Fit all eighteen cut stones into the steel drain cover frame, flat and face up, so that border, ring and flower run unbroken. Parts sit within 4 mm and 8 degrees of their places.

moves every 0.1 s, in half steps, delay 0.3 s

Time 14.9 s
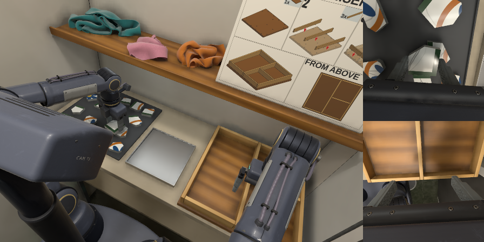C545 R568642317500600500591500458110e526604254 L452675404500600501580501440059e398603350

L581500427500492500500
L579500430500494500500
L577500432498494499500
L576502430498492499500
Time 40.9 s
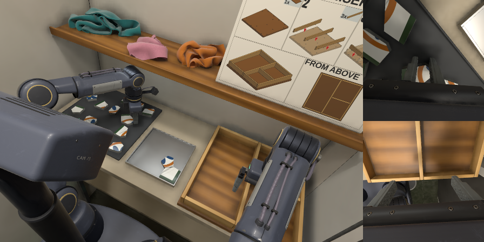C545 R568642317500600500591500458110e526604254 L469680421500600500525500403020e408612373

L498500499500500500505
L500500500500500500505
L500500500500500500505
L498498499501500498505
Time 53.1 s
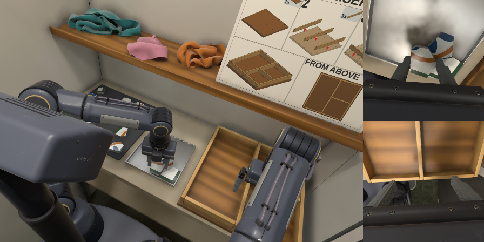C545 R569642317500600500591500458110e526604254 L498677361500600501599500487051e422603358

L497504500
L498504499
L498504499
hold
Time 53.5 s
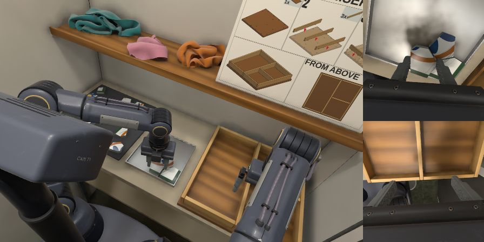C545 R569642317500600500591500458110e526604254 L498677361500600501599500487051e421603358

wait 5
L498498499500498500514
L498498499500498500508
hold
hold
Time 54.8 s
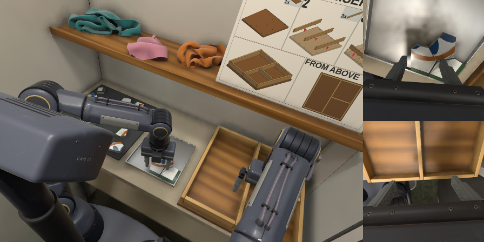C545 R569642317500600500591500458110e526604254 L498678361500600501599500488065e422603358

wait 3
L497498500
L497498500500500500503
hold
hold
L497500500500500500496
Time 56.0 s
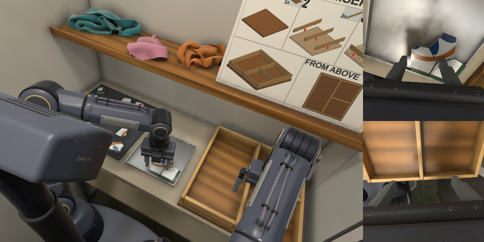C545 R569642317500600500591500458110e526604254 L498678361499600500599501488064e422603358

hold
L498498499
L498494499
L497490500
L492486504500502500500
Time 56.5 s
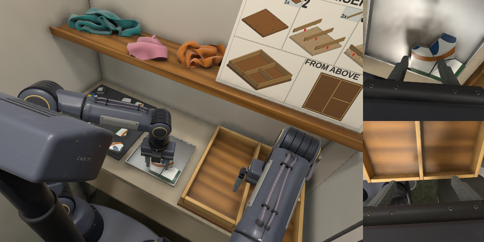C545 R569642317500600500591500458110e526604254 L498678361500600501599500488059e421603358

L476480519500506500500
L460480539500512500505
L441486558500516500500
L428494571500520500503
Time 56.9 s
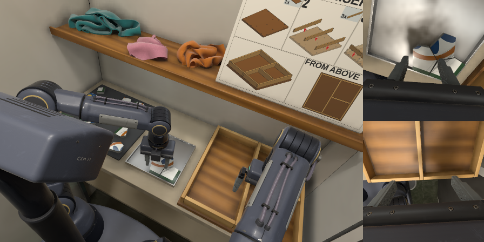C545 R569642317500600500591500458110e526604254 L497676362500600501599500487059e421603357

L424498572500522500500
L422498573500522500500
L424498570500522500500
L424500572502522501500
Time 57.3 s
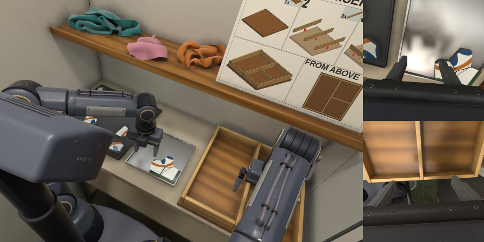C545 R569642317500600500591500458110e526604254 L484674375500600501597500474064e411602355

L425502575502522501500
L430504572502520501500
L447506555500516500500
L468508533500510500500
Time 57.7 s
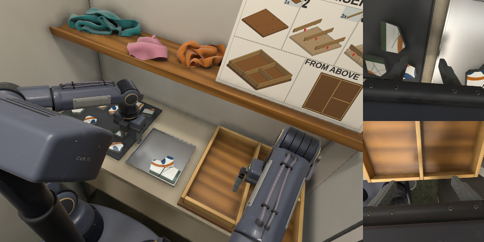C545 R568642317500600500591500458110e526604254 L468674391501600501591500459062e402602352

L484508516
L493504505
L497502500502500501500
hold
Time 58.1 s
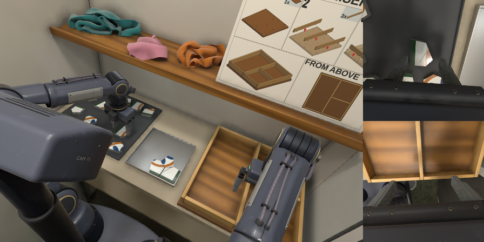C545 R568642317500600500591500458110e526604254 L458675401501600500586499450062e399603351

hold
hold
hold
L498502499
L500508497
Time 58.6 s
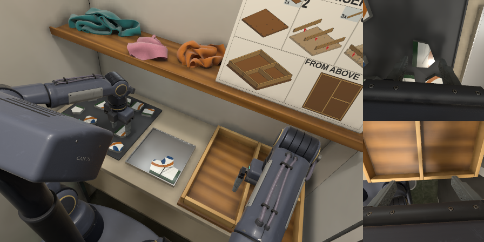C545 R568642317500600500591500458110e526604254 L457676402500600501586500449062e399603351

L500512497
L501514498
L501512498
L498508499
hold
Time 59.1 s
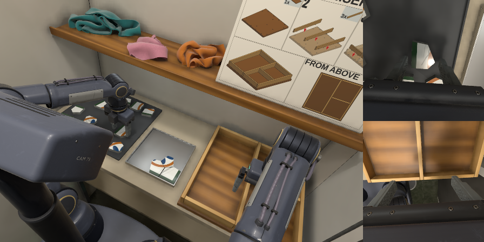C545 R568642317500600500591500458110e526604254 L457678401500600501586500449062e399603352

hold
L500498497500500500496
hold
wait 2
L498500499500500500496
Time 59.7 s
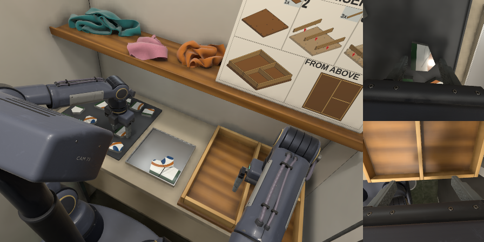C545 R568642317500600500591500458110e526604254 L458680401500600501586500450062e399603352

hold
L498500499500500500496
hold
L498498499500500500496
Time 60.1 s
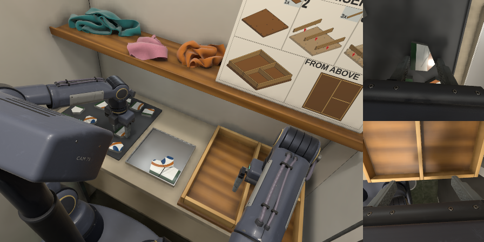C545 R568642317500600500591500458110e526604254 L458680401500600501586500450053e399603352

hold
L500498500500500500496
hold
hold
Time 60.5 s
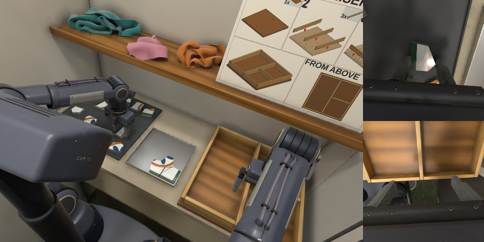C545 R568642317500600500591500458110e526604254 L457680401500600501586500450049e399603352

L498498499500500500505
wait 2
L498498499
L498494499
L500488497
L501484496500502500500
L504484495500508500500
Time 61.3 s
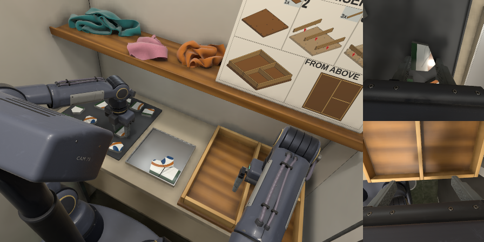C545 R568642317500600500591500458110e526604254 L458680401500600500586500450048e399603352

L511482493500516500500
L517486488500526500500
L523494485501534498500
L526496485501540498500
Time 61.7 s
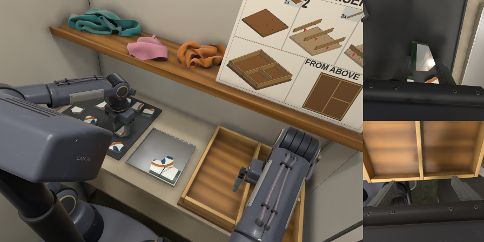C545 R568642317500600500591500458110e526604254 L458677401500600500586500448048e399603352

L527496486500540500500
L526498488500538500500
L524498486500538500500
L523498485500538500500
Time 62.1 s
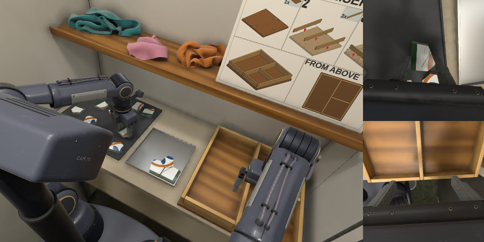C545 R568642317500600500591500458110e526604254 L463675398500600501570500429048e400603353

L524498484500538500500
L526498485500538500500
L527498483500538500500
L527498483500538500500
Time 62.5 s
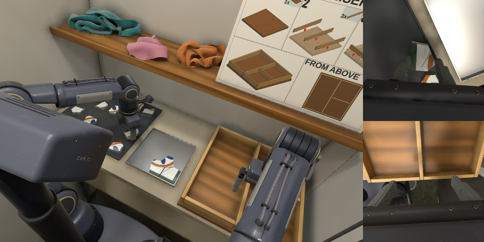C545 R568642317500600500591500458110e526604254 L469675396500600500547500412048e403604356

L526498485500538500500
L526498485501538498500
L526500485500538497500
L524500486500538500500e512508520
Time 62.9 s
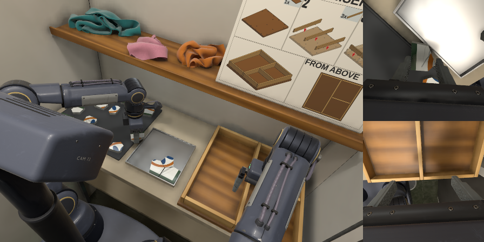C545 R569642317500600500591500458110e526604254 L474675393500600500520500402048e405604358

L524500486500538500500
L524500486500538500500
L524498484500538500500
L526498485500538500500
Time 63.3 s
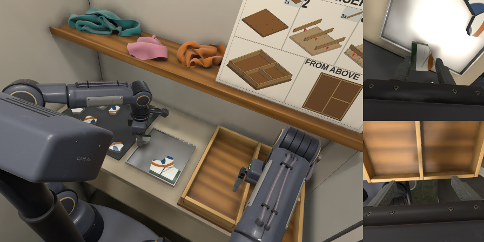C545 R569642317500600500591500458110e526604254 L480675390500600500491500400048e408605362

L524500486500538500500
L526500485500538500500
L525498482501538498500
L524498484501538498500
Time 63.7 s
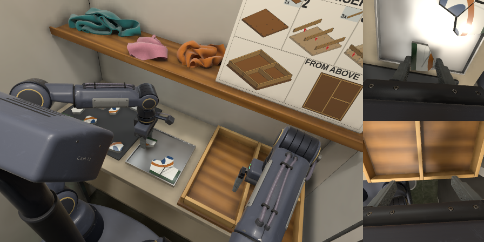C545 R569642317500600500591500458110e526604254 L486675387500600500464500407048e412607365

L524498484500540500500
L524498484500538500500
L524496484500538500500
L526498485500538500500
